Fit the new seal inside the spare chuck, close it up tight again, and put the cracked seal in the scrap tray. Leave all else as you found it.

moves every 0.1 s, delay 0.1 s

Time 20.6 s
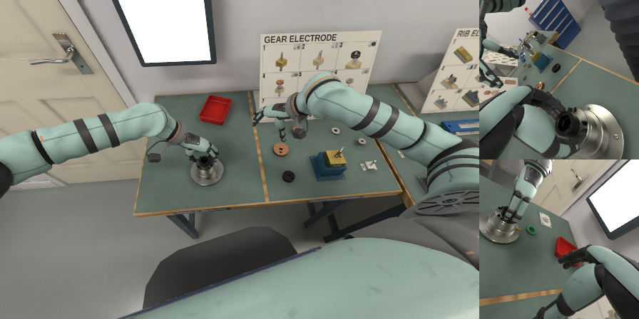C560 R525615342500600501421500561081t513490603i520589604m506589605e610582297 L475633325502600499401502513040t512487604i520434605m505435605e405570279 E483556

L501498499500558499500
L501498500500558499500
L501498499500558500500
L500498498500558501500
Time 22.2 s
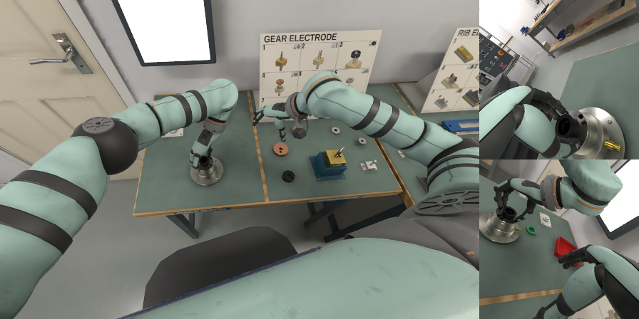C560 R525615341500600501421500561081t513490603i520589604m506589605e609582297 L475632326498600497551503586034t513484604i520437605m505437605e449567291 E483556

L499499498t500496500i500505500m500505500
L500499498500499500500t500496500i500505500m500499500
L500499498500498500500t500499500i500501500m500501500
L499498498500498500500t501494499i499503499m500503499
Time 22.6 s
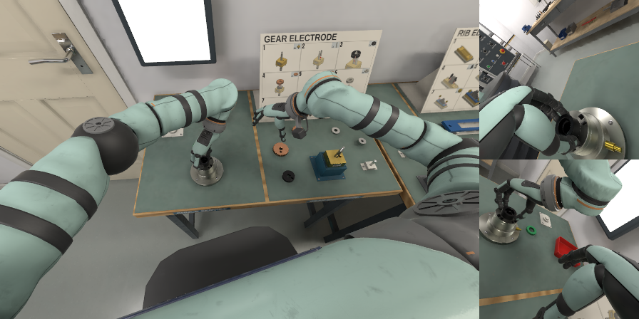C560 R525615341500600501421500561081t513490603i520589604m506589605e609582297 L475633326498600497548504588031t513483605i521440606m505438605e449567291 E483556

L499498498500497500500t501488497i499506498m500507498
L499499498500491500500t501486497
L499498498501482500500t501485497i499507499m500507498
L499498498501467500500i499507499
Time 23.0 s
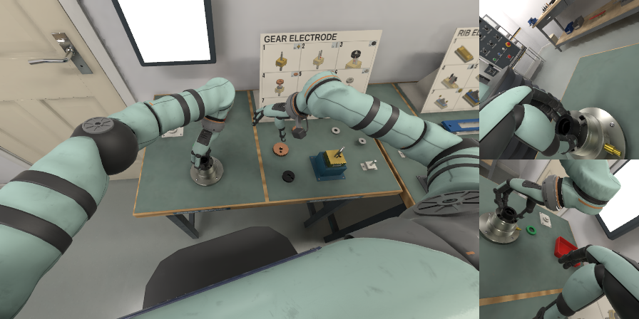C560 R525615341500600500421500561081t513490603i520589604m506589605e609582297 L475633326498600497534504594029t512482604i520441605m506440605e448567291 E483556

L499499498500453500500
L499499498500446499500i499508498e463508497
L499499498500445499500t502484496m499508498
L499499498500446500500e446516486
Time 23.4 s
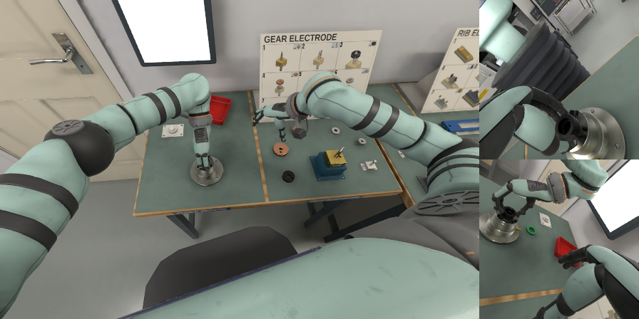C560 R525615341500600501421499561081t513490603i520589604m506589605e609582297 L475633325500600497469503595028t512482604i521441605m506440605e438568291 E483556

L499499498500446500500t503484496
L499499499501445499500
L499499499501446499500
L499499499501445500500
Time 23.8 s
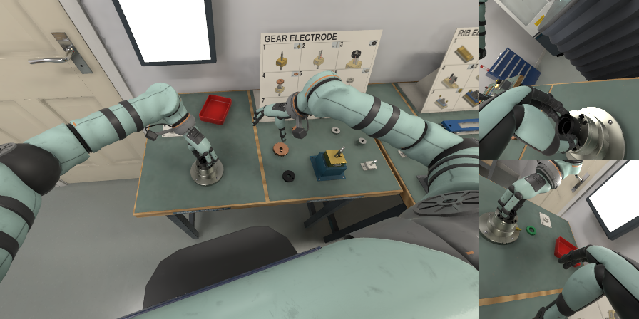C560 R525614341500600501421499561081t513490603i520589604m506589605e610582297 L475632325502600498405502531028t513481604i521441605m505440605e410574280 E483556

L498500499501445500500
L498499499501449500500
L499499498501452499500e482494488
L500500497501452499500e491517484
